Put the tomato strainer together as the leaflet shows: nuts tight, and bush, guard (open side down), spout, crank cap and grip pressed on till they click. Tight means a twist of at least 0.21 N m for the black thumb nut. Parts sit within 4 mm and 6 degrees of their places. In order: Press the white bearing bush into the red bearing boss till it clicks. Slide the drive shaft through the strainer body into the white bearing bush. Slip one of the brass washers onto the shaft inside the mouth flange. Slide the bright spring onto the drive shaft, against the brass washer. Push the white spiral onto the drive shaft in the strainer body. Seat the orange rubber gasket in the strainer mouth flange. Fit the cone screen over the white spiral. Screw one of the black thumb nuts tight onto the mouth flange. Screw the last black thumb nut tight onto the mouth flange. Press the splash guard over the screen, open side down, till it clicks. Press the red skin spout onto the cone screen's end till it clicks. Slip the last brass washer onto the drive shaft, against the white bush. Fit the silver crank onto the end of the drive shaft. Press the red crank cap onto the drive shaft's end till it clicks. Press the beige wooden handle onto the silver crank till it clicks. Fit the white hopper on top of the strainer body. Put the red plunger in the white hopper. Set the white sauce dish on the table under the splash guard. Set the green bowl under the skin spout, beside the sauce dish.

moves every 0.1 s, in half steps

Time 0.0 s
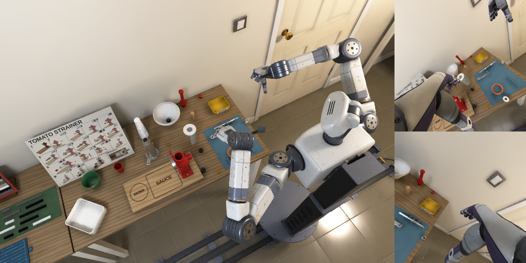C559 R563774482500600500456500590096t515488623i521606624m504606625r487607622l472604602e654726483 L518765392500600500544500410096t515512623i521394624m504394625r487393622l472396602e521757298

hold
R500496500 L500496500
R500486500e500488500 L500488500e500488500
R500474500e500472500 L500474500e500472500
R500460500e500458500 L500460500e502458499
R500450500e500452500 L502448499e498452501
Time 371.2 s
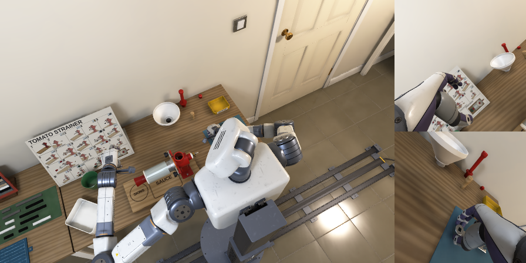C559 R498862453500600500458500591021t515529625i524565626m506566626r490540566l478539559e589792420 L384786387491593536522537410073t515497625i524409626m506409625r490460566l478461559e402758266

Rt500505498i499498499m500498498
Rt502519493i499496497m500496496r500500497l501500498
Rt504532488i499494496m499493495
Rt503527490i498489496m499489496r500500497l501500497
Rt502524491i498486496m499486495r500500497
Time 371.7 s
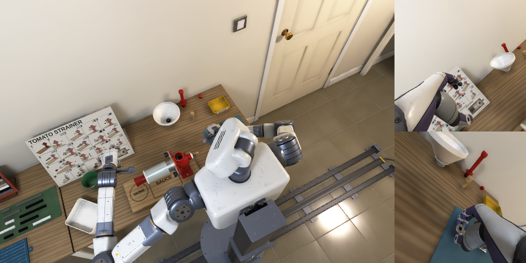C559 R498862453500600500458500591017t516533623i524565625m506566625r490540563l479539557e589792420 L384786387491593536522537410073t515497625i524409626m506409625r490460566l478461559e402758266

Rr500500497l500500498
Rr500500497l500500498
Rr500500497l500500498
hold
R500486500r500501497l500501498
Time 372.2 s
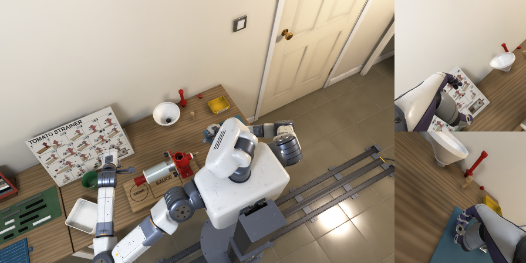C559 R498862453500600500458500591017t516532623i524564625m505565625r490540559l479540554e589792420 L384786387491593536522537410073t515497625i524409626m506409625r490460566l478461559e402758266

R502460499498502501500e511484512
R513442491489512510500e531478511
R532440479476528524500t501517494i498491497m501491496r499501499l500501498
R547448469464538534500
R553454464458544542500t501520493i498489496m500489495r500501499l500501499
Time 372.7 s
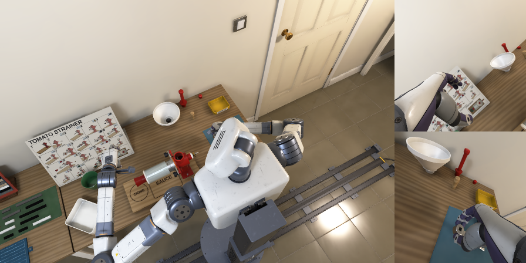C559 R504849448481597485475510596018t515532623i524564625m506566625r490542556l478541551e599788419 L383786387491593536522537410073t515497625i524409626m506409625r490460566l478461559e402758266

R549464468458544542500t502523492i498488496m499488495r500502499
R544474473458544542500t503524491i498487496m499487495
R532484483467536533500t503525490i498488496
R518492491482520518500m500487494
hold
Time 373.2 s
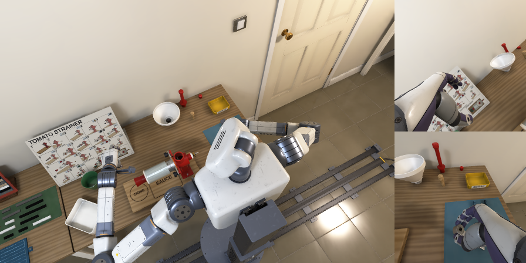C559 R510844442450582472497531595017t514532623i523564625m505565625r490543556l478542551e615784412 L384786387491593536522538410073t515497625i524409626m506409625r490460566l478461559e402758266

hold
hold
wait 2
R500502500
R499502498
hold
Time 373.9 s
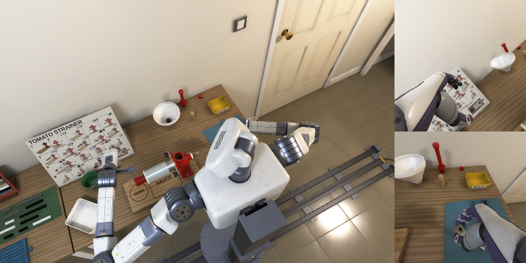C559 R510844442451582471497531595017t514532623i523564625m506565625r490543556l478542551e615784412 L384786387491593536522537410073t515497625i524409626m506409625r490460566l478461559e402758266

hold
hold
B500500503
B500498513
B500495527
B500493541
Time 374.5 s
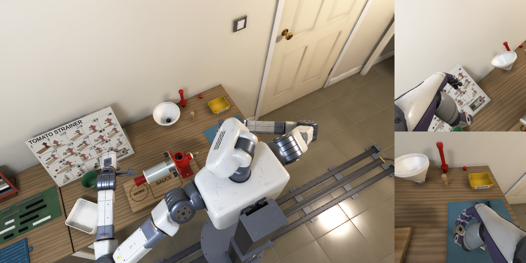C559 R506844442452582470493531595017t514532623i523564625m506565625r490543556l478542551e612784415 L382786382490593536526537411073t515497625i524409626m506409625r490460566l478461559e405758262

B499491553
B499489563
R502498499 B499488570
Rt504524491i498487496 B498488574
B497487576
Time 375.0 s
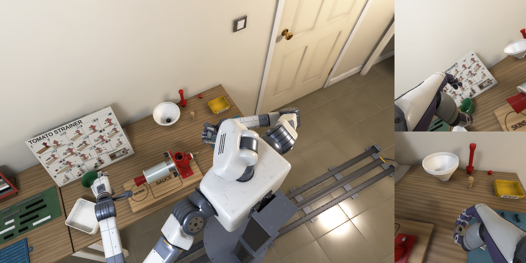C559 R485844436460582459471531591017t514532623i523564625m506565625r490543556l478542551e594784435 L377786349482593533546538419073t515497625i524409626m506409625r490460566l478461559e428758238

B497487573
B497489569
B496491562
B496492553
B497493541
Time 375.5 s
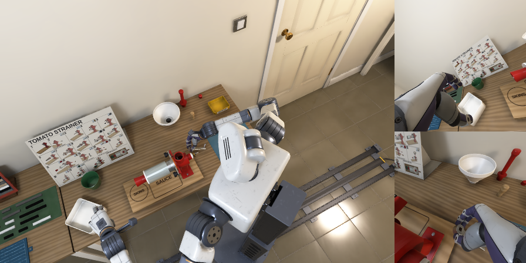C559 R465844424471582451450531581017t514532623i523564625m506565625r490543556l478542551e571784449 L382786314474593527564538433073t515497625i524409626m506409625r490460566l478461559e458758218

B498496527
B499499513
hold
hold
hold
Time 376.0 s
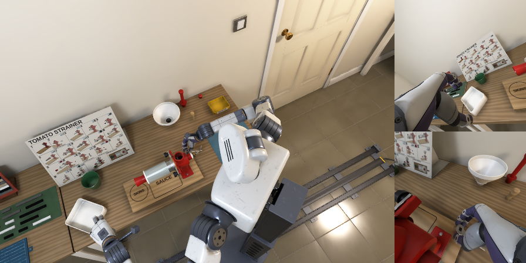C559 R461844421474582449446531578017t514532623i523564625m506565625r490543556l478542551e566784452 L383786307473593526567537436073t515497625i524409626m506409625r490460566l478461559e464758215

hold
hold
R509494509480514506500
R519488519460528514500
R536474535450534521500
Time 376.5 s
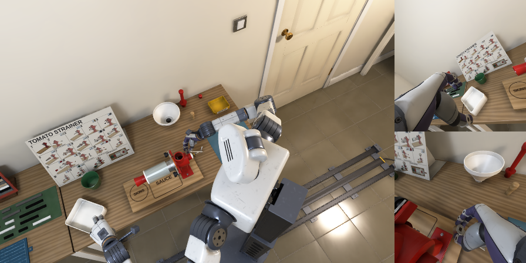C559 R462843422466574442452539579017t514532623i523564625m506565625r490543556l478542551e570783452 L383786307473593526567537436073t515497625i524409626m506409625r490460566l478461559e464758215

R549462542453530527500
R559466532453532527500
R564480510448534522500
R562492481445538515500
R557494466444540509500
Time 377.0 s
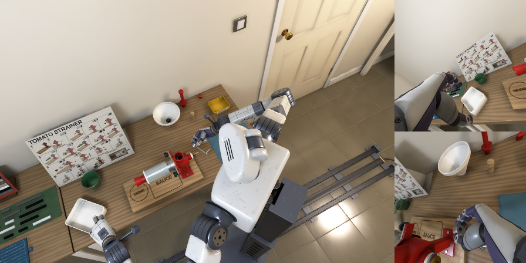C559 R475835427436538433464562570017t514532623i523564625m506565625r490543556l478542551e590771452 L384786307473593526567538436073t515497625i524409626m506409625r490460566l478461559e464758215

R555488458443540503500
R554480461442540501500
R551476463442540501500
R540474464445538502500
R513478464458530501500
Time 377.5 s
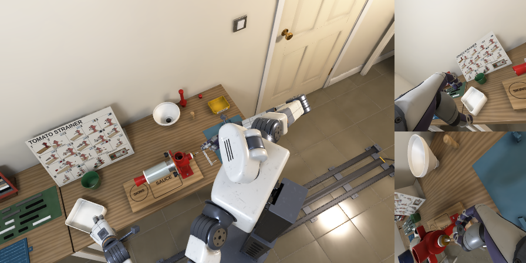C559 R486829418415507448482589541017t514532623i523564625m506565625r490543556l478542551e606770440 L384786307473593526567538436073t515497625i524409626m506409625r490460566l478461559e464758215

R489484465471520501500
R484492477485510501500
hold
hold
R500500500
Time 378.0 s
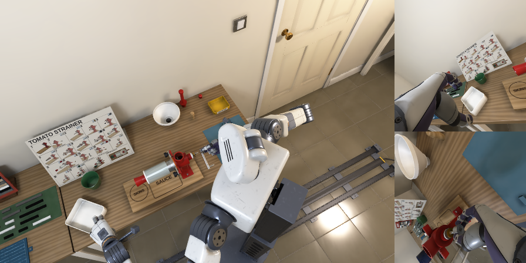C559 R484827414410499456485594530017t514532623i523564625m506565625r490543556l478542551e609776432 L383786307473593526567537436073t515497625i524409626m506409625r490460566l478461559e464758215

hold
R497500499499498498500
R492500497497494495500
R488502499496494493500e476488537
R490502498e482494525
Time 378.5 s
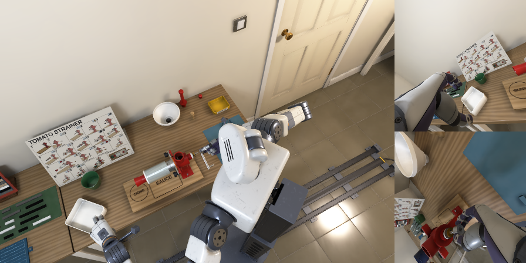C559 R483827413411501454486595529017t514532623i523564625m506565625r490543556l478542551e606775436 L383786307473593526567537436073t515497625i524409626m506409625r490460566l478461559e464758215

R491500496499498498500e490504507
R493498495e496508497
R495498494
R495500496
R494500497
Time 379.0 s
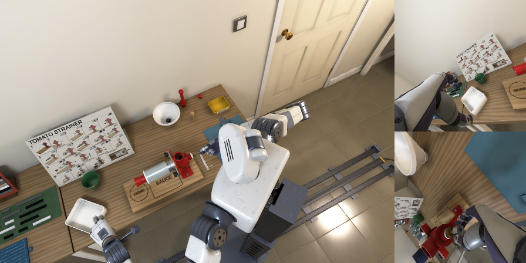C559 R482827412412502453487595528017t514532623i523564625m506565625r490543556l478542551e605777437 L384786307473593526567537436073t515497625i524409626m506409625r490460566l478461559e464758215

R491500496
R489500497
R488500495
R490500494
R488500495
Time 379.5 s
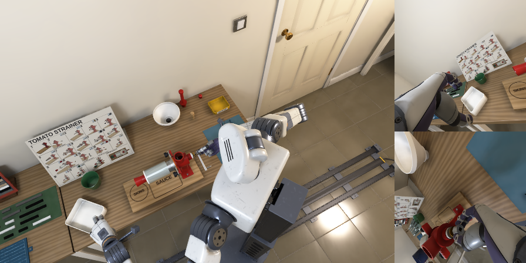C559 R479827411412502453487595528017t514532623i523564625m506565625r490543556l478542551e603780435 L383786307473593526567537436073t515497625i524409626m506409625r490460566l478461559e464758215

R488500495
R488500495
R488502495
R488502495
R500500500
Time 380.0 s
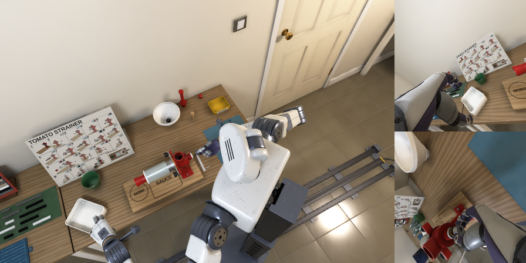C559 R477827410412502453487595528017t514532623i523563625m506565624r490543556l478542551e602782434 L384786307473593526567538436073t515497625i524409626m506409625r490460566l478461559e464758215

hold
hold
hold
hold
hold
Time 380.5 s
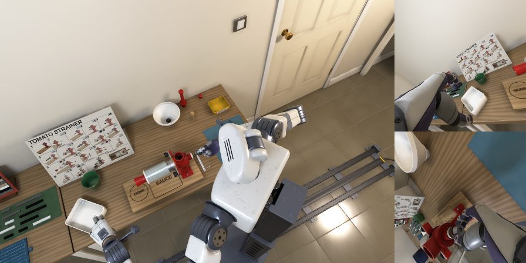C559 R477827410412502453487595528017t514532623i523563625m506565624r490543556l478542551e602782434 L384786307473593526567537436073t515497625i524409626m506409625r490460566l478461559e464758215

R498502496509500504500
R496500497525500514500
R497500495540500520500
R498500496545500522500
R498500496546502524500
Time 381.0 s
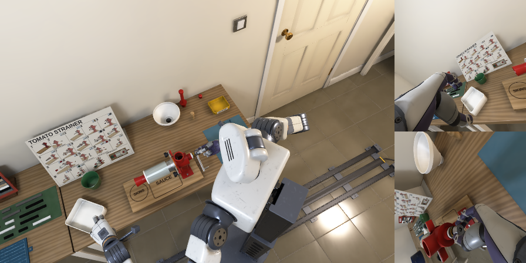C559 R478827410412502453476585548017t515532623i523563625m506565624r490543556l478542551e606787424 L384786307473593526567538436073t515497625i524409626m506409625r490460566l478461559e464758215

R498500496546502524500
R498500496546500524500
R498500496548500523500
R499502498548500523500
R499502498548502523500
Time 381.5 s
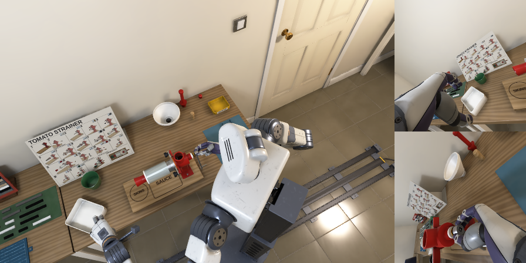C559 R477827410411503454463554575017t515532624i523563625m506565624r490543556l478542551e608794404 L384786307473593526567537436073t515497625i524409626m506409625r490460566l478461559e464758215

R498502496546502524500
R498500496546500524500
R499500498545500522500
R500502500545500522500
R501502497534502518500
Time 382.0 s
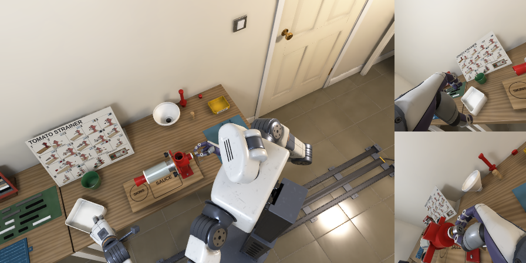C559 R477827409410503456456513589017t515532624i523563625m506565624r490543556l478542551e605799388 L383786307473593526567537436073t515497625i524409626m506409625r490460566l478461559e464758215

R499502498519500510500
R500500500i498487495m500488495
hold
hold
R499500498
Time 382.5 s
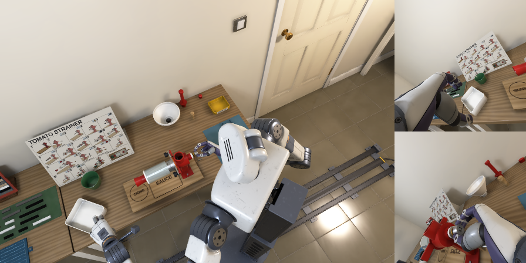C559 R477827409410503456456504590017t515532624i524563625m506565624r490543556l478542551e604800386 L383786307473593526567537436073t515497625i524409626m506409625r490460566l478461559e464758215

R496500497501502497500
R493500495499504494500
R490500494500504496500
R487500493
R489500497
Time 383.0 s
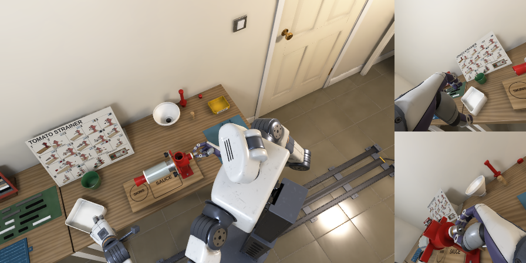C559 R475827408410505458458505591017t515532624i524563625m506565624r490543556l478542551e603801383 L384786307473593526567537436073t515497625i524409626m506409625r490460566l478461559e464758215

hold
R498500501
hold
hold
hold
Rt502519493i498490497m500491497
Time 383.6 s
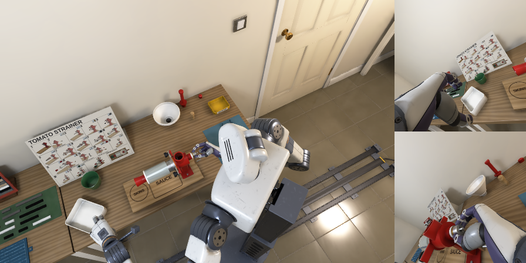C559 R475827408410505458458505591017t515532624i524563625m506565624r490543556l478542551e603801384 L384786307473593526567537436073t515497625i524409626m506409625r490460566l478461559e464758215

Rt501507498i499497499m500497499
R500502500t500499500i500501500m500501500
Rt500497500i500503500m500503500
Rt500495500i500505500m500505500
Rt500487500i500512500m500512500r500498504l500498504
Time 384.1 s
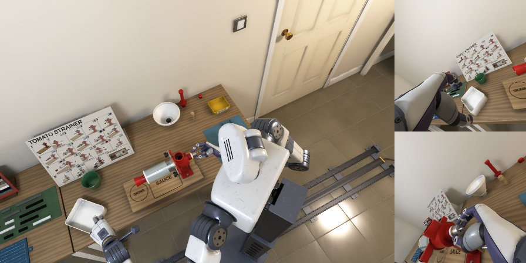C559 R475828408410505458458505591027t515527624i524568625m505569625r490543556l478542551e602801383 L383786307473593526567537436073t515497625i524409626m506409625r490460566l478461559e464758215

Rm501508500l500499503
Rt500493500i500505500r500498507l501498505
Rr500500504l501500503
Rm500500501r500500504l500500503
Rr500500502l500500502
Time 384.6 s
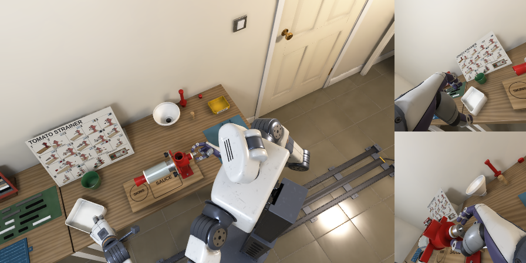C559 R475828408410505458458505591043t515518624i524576625m506576625r490541564l478540557e602801383 L383786307473593526567537436073t515497625i524409626m506409625r490460566l478461559e464758215

Rr500500502
R504500503t500500501r500500502l500500501
R523498513500500496500l501500501
R544492529502500490500r500499501
R549482547505500475500
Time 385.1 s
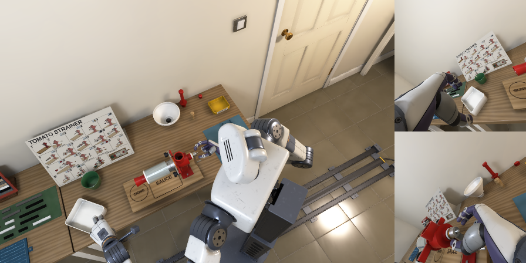C559 R480827412410510458458506591043t515517625i524576625m506576626r490540566l479540559e606799386 L383786307473593526567537436073t515497625i524409626m506409625r490460566l478461559e464758215

R540470560509502461500l500499501
R522462561511502452500
R511462557510502450500
R502462553511500452500e499436647
R502460553512502449500
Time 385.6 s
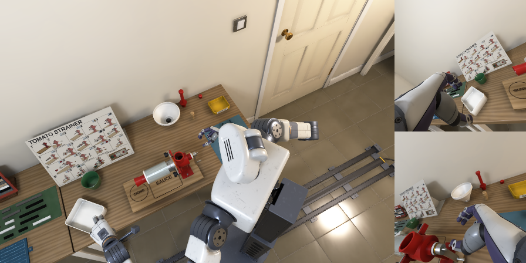C559 R485819426421548461463514592043t515518625i524576625m506576626r490540566l479539560e614784413 L383786307473593526567537436073t515497625i524409626m506409625r490460566l478461559e464758215

R502460555512502449500
R503462559513502446500
R502464564514504443500
R500466570513506442500
R499470577514508443500
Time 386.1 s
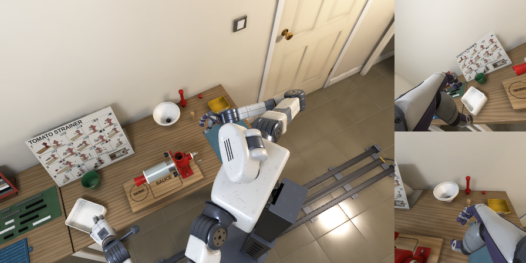C559 R487812442451582470475519595043t515518625i524576625m506576626r490540566l479539560e601767447 L383786307473593526567537436073t515497625i524409626m506409625r490460566l478461559e464758215

R499480586515512447500
R501508603516520465500
R501538616517528485500
R503570620514534509500e502528483
R501584616514536527500e516538469
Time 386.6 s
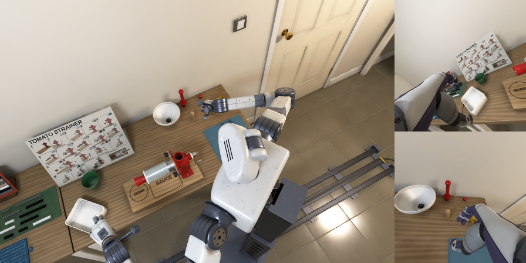C559 R487819469460591489498511599043t515518625i524576625m506576626r490540566l479539560e590770452 L383786307473593526567537436073t515497625i524409626m506409625r490460566l478461559e464758215

R501590614511534530500e510550463
R495584617510530524500e487560466
R486570626506526508500e456556484
R481558634503522494500e428546504
R479544639502520481500e405534517
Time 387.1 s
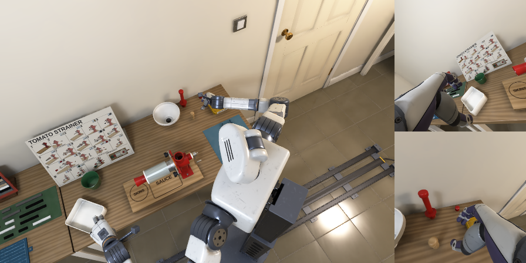C559 R485836500452588505520506598043t515518625i524576625m506576626r490540566l479539560e584781448 L384786307473593526567537436073t515497625i524409626m506409625r490460566l478461559e464758215

R481538638500518473500e390522523
R480528632499514467500
R478522619497512468500
R477520604498510470500
R478524588497508472500
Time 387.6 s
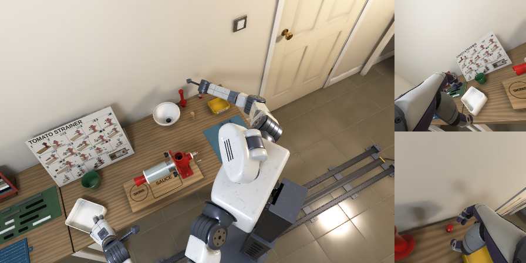C559 R482843530476597506531502595043t515518625i524576625m506576626r490540566l479539560e555783453 L383786307473593526567537436073t515497625i524409626m506409625r490460566l478461559e464758215

R484538560499504480500
R489548535500502487500
R496540513
hold
hold
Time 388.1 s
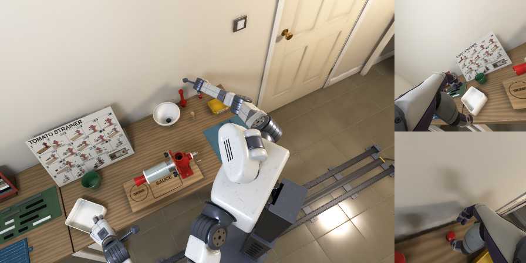C559 R480850537484599505533500595043t515518625i524576625m506576626r490540566l479539560e537781453 L383786307473593526567537436073t515497625i524409626m506409625r490460566l478461559e464758215

hold
R499520498
R496540497
R495550496501500502500
R495546496
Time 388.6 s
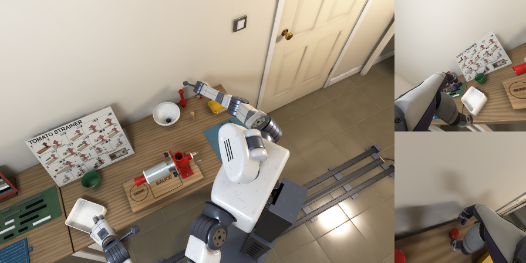C559 R480857537484598506533500595043t515518625i524576625m506576626r490540566l479539560e533782452 L383786307473593526567537436073t515497625i524409626m506409625r490460566l478461559e464758215

R498536496
R499528498
R499516498
R499510498
hold
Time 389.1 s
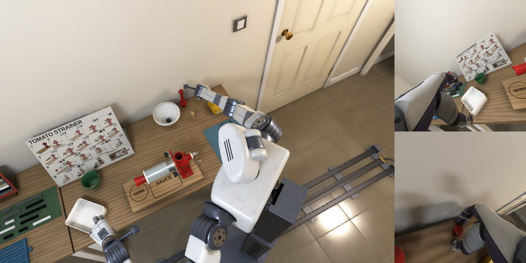C559 R480862536483598506533500595043t515518625i524576625m506576626r490540566l479539560e528781450 L383786307473593526567537436073t515497625i524409626m506409625r490460566l478461559e464758215

hold
hold
Rt500513500i500489501m500488500
Rm500487500
Rt500513499i500488500m500487499
Rt500503499i500497499m500498499
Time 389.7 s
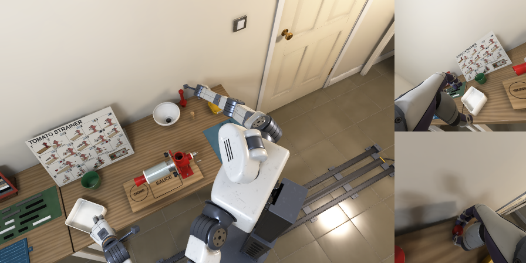C559 R480862536483598506533500595021t515529625i524565626m506565626r490540566l479539560e528781450 L383786307473593526567537436073t515497625i524409626m506409625r490460566l478461559e464758215

Rt500509497i499496498m500496498r500500498l500501499
Rt501517495i499493498m500493497r500500497l501500497
Rt502521493i499491497m499490496r500500497l501500497
Rt501516495i499492498m499491496r500500497l501501497
Rt501512496i499493498m500492497r500500497l501501497
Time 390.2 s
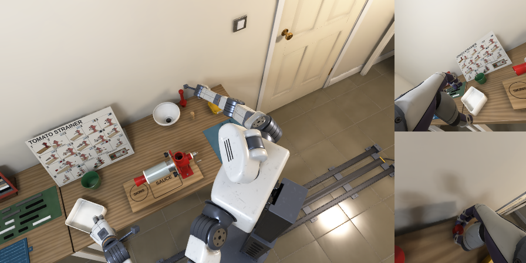C559 R480862536483598506533500595017t515532624i524563625m506564625r490540563l479539556e528782450 L383786307473593526567537436073t515497625i524409626m506409625r490460566l478461559e464758215

Rr500500497
Rr500500497l500500498
Rr500501497l500500498
hold
R499496498r500501498l500501498
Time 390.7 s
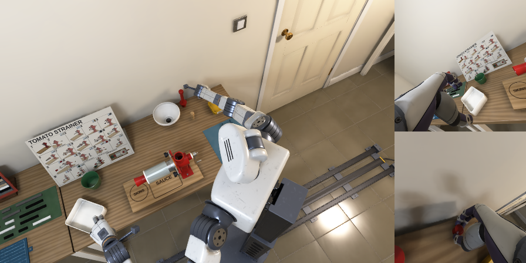C559 R480862536483598506533500595018t515531624i524563625m507564625r490541558l479540553e528781450 L383786307473593526567537436073t515497625i524409626m506409625r490460566l478461559e464758215

R502480490
R507462478498500501500
R508452458492500506500r499501499l500501499
R505452435487500514500t501515496m499491497e601514509
R500458403477498521500t502517495i499492498r499501499
